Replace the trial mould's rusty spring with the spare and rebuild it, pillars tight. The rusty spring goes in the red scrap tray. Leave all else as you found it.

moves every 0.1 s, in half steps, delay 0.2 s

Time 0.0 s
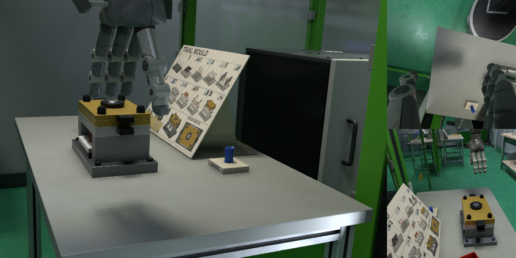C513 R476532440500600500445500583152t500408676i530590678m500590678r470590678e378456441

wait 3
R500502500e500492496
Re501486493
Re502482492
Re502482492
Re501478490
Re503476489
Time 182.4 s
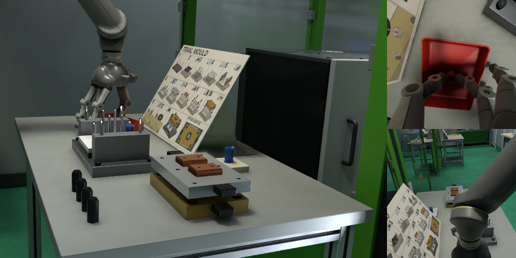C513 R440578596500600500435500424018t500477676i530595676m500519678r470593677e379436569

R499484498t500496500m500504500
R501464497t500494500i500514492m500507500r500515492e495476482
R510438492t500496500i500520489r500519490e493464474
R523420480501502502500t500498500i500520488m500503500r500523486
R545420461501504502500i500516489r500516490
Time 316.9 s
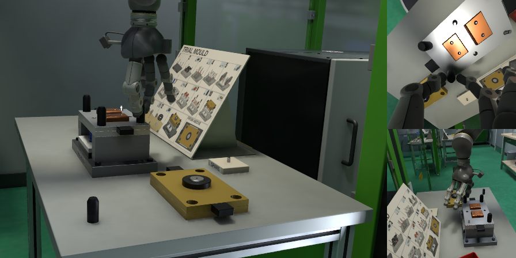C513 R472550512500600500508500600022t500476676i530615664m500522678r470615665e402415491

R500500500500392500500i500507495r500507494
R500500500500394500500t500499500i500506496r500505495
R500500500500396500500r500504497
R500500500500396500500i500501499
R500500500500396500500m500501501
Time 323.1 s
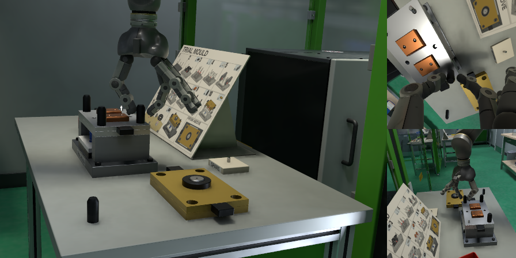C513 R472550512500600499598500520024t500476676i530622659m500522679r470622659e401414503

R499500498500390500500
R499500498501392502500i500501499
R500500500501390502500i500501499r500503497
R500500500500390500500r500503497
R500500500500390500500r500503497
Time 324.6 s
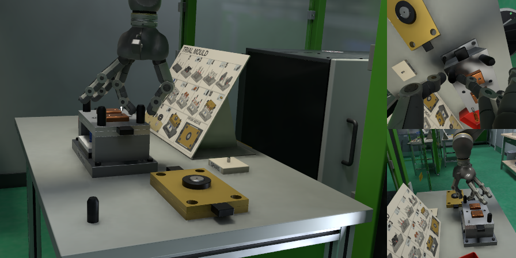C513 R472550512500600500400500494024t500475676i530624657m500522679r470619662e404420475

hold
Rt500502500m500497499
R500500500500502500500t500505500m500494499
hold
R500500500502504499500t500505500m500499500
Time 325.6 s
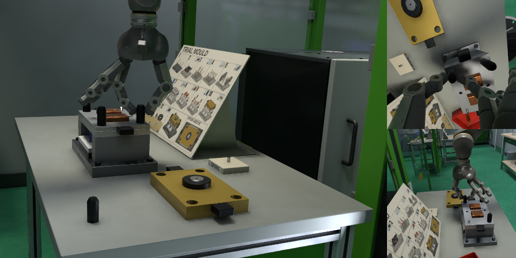C513 R472551512500600500400500509016t500481676i530624657m500520678r470619662e404419477

R500498500500604500500t500518492i500492506r500495504
R501498502500606500500i500492506r500497502
R501498502500606500500i500492505r500498502
R501498502500608500500i500492505r500498501
R501498502500608500500i500492505r500498501
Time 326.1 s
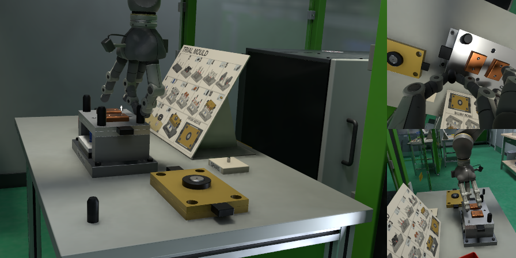C513 R472551512500600500463500593013t500481675i530611668m500518678r470610669e403416486

R501498502500608500500i500492505
R501498502498610501500i500492505
R501498502498612501500i500493503
R503498501499610498500
R503498501499610498500e495498528
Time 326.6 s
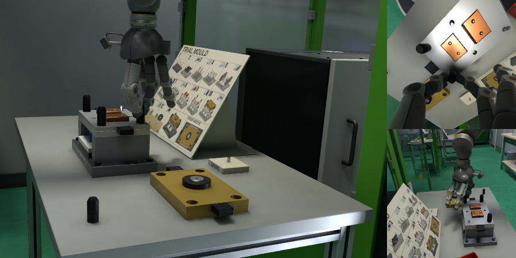C513 R472551512500600500563500577013t500481675i530599675m500518678r470603673e402414497

R503498501500610500500i500498501r500505497
R503498501500610500500
R503498501500610500500
R503498501500610500500
R503498501500610500500
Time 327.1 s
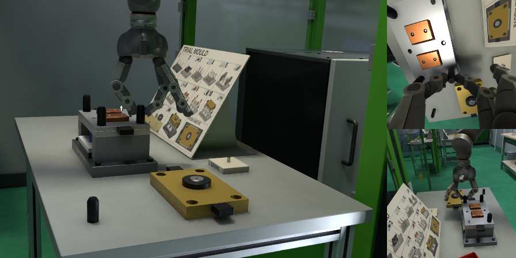C513 R472551512500600500600500492013t500481676i530595676m500517678r470606671e401414505

R503498501500610500500
R503498501500610500500
R503498501498612501500
R503498501498610501500
R503498501499610498500
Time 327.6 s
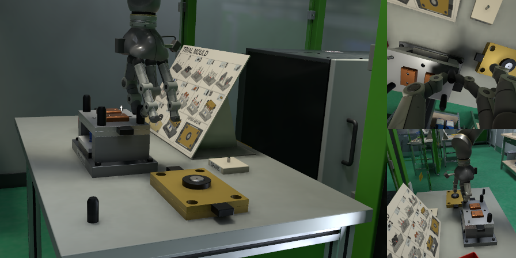C513 R472551512499600501541501409013t500481676i530595676m500517678r470608671e400415516

R503498501499610498500
R504498500500576500500
R504498500500530500500
hold
hold
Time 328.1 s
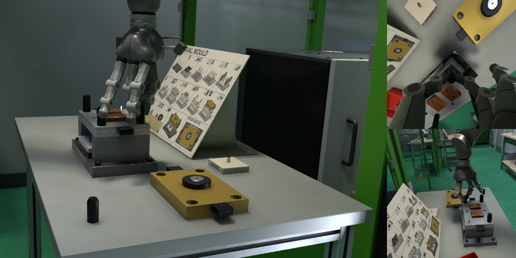C513 R472551512500600500456500410013t500481675i530595676m500518678r470608671e399417525

Rt500512495m500481492
R502498499500494500500t500503499m500495499
R502498499500482500500t500499500m500501500
R502500499500464500500t500497500m500502500
R502500499500432500500t500497500m500503500
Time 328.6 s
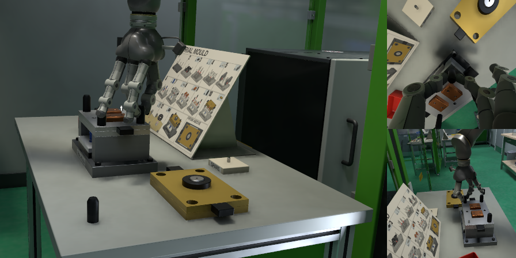C513 R472551512500600500463500407017t500480676i530595676m500520679r470608671e399417524

R502500499500402500500t500497500
R499500498500390500500
R497500499500388500500i500514493r500508495
R498500501500388500500t500499500i500520489r500511492e506492453
R500500500501390502500i500518489r500510492
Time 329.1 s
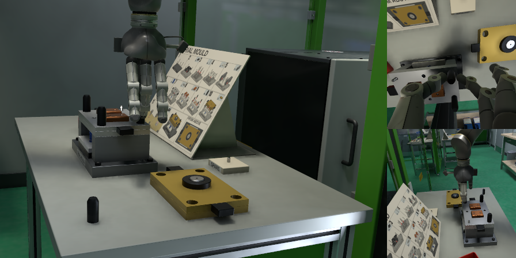C513 R472551512500600500555500417022t500477676i530602673m500522679r470611668e400415516

R501500497501390502500t500499500i500514490r500509492
R500500500500390500500i500511491r500508493
R500498500500390500500r500509492
R500500500500390500500
R500500500501390502500i500502498r500505496
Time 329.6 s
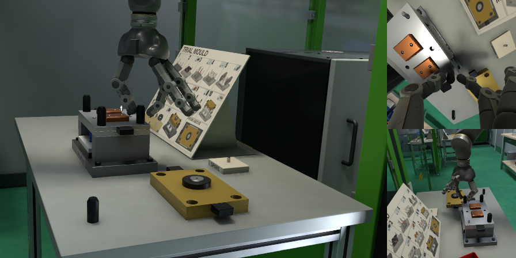C513 R472551512500600499600500498023t500476676i530621660m500522679r470619662e401414504

R500500500501390502500r500505496
R500500500500390500500i500501499
R499500498500390500500
R500500500500390500500i500501499
R500500500500390500500
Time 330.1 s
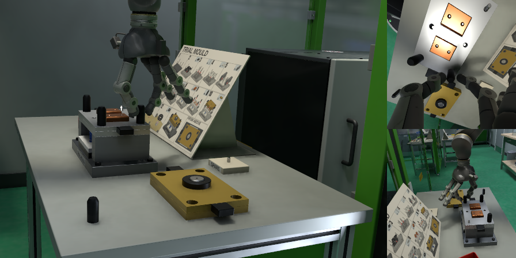C513 R472551512500600500549500587023t500476676i530623658m500522679r470623658e402414495

R500500500500392500500r500502498
R500500500500392500500
R500500500500392500500
R500500500500394500500
R500500500500396500500
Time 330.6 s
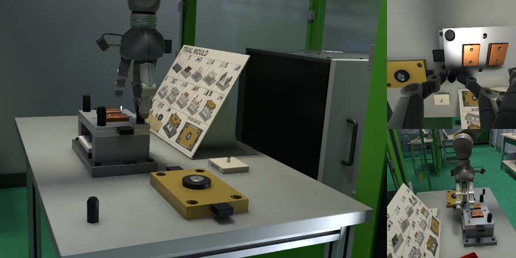C513 R472551512501600500440500580023t500476676i530624657m500522679r470623659e403416485

R500500500500394500500
R500500500500394500500
R500500500500396500500e505518463
R500500500500428500500
R500500500500472500500
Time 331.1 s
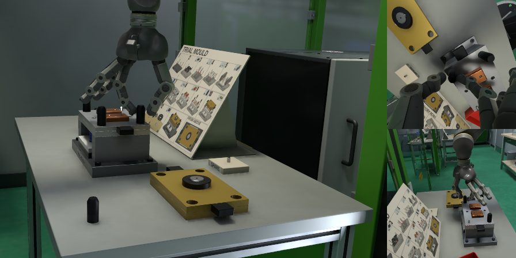C513 R472551512500600500400500493023t500476676i530624657m500522679r470623659e404420476

hold
hold
Rt500502500m500497499r500502498
Rt500505500m500494499
R500500500500502500500t500505500
R500500500500504500500t500505500m500499500
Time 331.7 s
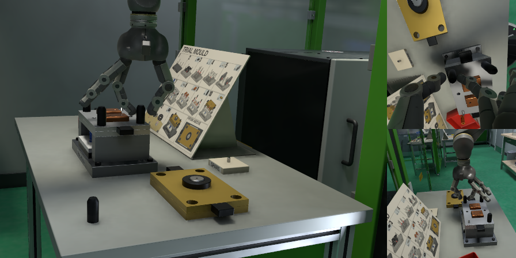C513 R472551512500600500401500488022t500476676i530624657m500522678r470622659e404420475

R502500499500516500500t500505500
R500500500500536500500t500506498i500499501m500489496r500502498
R500500500500566500500t500516493i500497503m500470487r500499501
R500500500500594500500t500526486i500494505m500456475r500496504
R500498500500606500500t500529484i500492506m500454472r500493506
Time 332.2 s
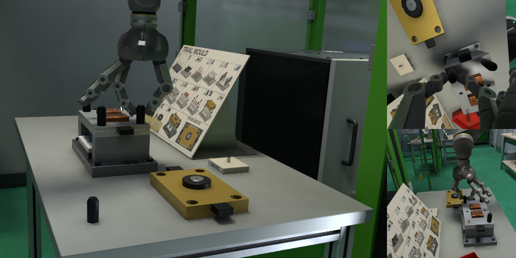C513 R472551512500600500400500509015t500481676i530624657m500520678r470621660e404419477

R500498500500606500500t500529484i500492506m500454472r500492506
R501498502500606500500i500492506r500492506
R501498502500608500500i500492505r500493505
R501498502500606500500i500492505r500494504
R501498502500606500500i500492505
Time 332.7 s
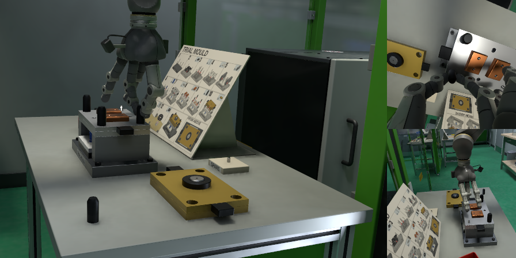C513 R472551512500600500465500594012t500483675i530612667m500518678r470610669e403416486

R502498503500606500500i500493504r500497502
R502498503500606500500i500493504r500497502
R502498503500606500500i500493504
R504498503498606501500i500494503m500455473r500499500
R504498503497606499500t500530484i500494503e497496531
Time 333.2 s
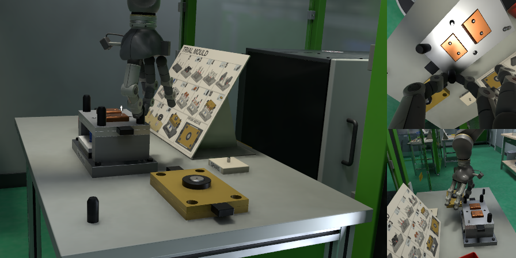C513 R472551512500600501562500578012t500482675i530601673m500517678r470605672e402414496

R504498503499606498500r500499500
R503498501500606500500r500496502
R503498501500606500500
R503498501499608498500r500495502
R503498501499606498500
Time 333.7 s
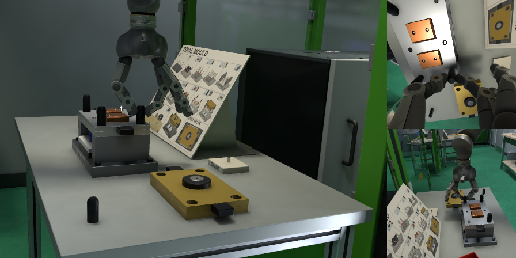C513 R472551512499600500600501497012t500482675i530595676m500517678r470602673e401414505

R503498501500606500500r500496502
R504498500500606500500r500496502
R504498500500606500500
R504498500500608500500
R504498500500606500500
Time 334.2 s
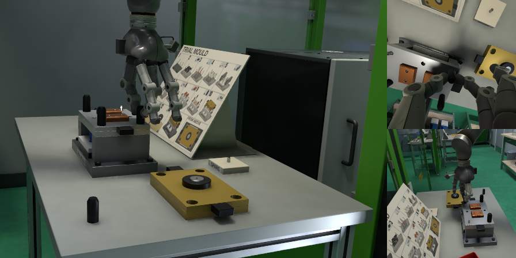C513 R472551512500600500539500408012t500482675i530595676m500517678r470595676e400415515

R504498500500602500500
R504498500499580498500
R503498498497554499500
R503498498500526500500
hold
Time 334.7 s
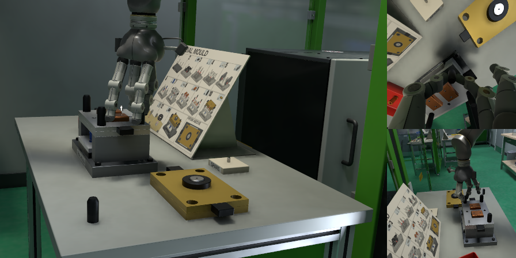C513 R472551512500600500458500409012t500482675i530595676m500517678r470595676e399417525

R503498498500500500500
hold
hold
hold
hold
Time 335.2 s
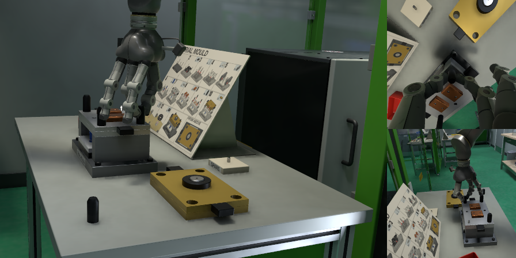C513 R472551512499600500455500411012t500482675i530595676m500518678r470595676e399417525

hold
Rt500527486m500459476
R503498498500494500500t500513495m500480492
R503498498500482500500t500499500m500500501
R502498499500464500500t500498500m500501500
R502500499502432499500t500497500m500502500
R501500497502404499500t500497500m500502499
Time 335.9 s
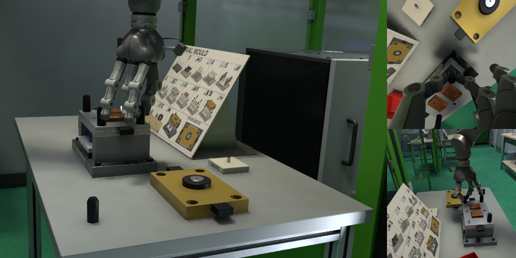C513 R472551512499600500467500406017t500480676i530595676m500520679r470595676e399417524

R499500498500394500500m500501499
R500500500500392500500e504492454
R500500500500392500500t500500499
R499500498500394500500t500499500i500512494r500512493
R497500499500394500500i500515492r500516491
